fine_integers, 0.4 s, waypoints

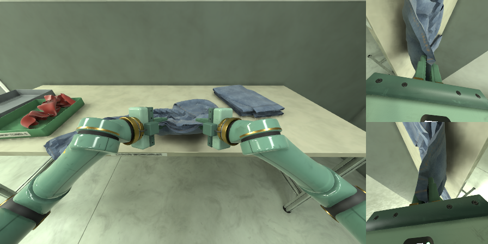R 578 -58 945, 78 47 -41, -47 0 -88, 8. L 577 69 949, 78 -47 -41, 46 0 89, 8. Base. Head 0 37. Camera 238 0 1206, 80 0 -60, 0 -100 0
57797,-5797,94492,-16382,12066,-5080,842,57683,6908,94931,16293,12009,5030,754,0,0,0,11,6487

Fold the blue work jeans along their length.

60579,-5641,100012,-16343,11985,-5167,488,61035,6915,100296,16261,11949,5082,668,0,-14,0,1,6507
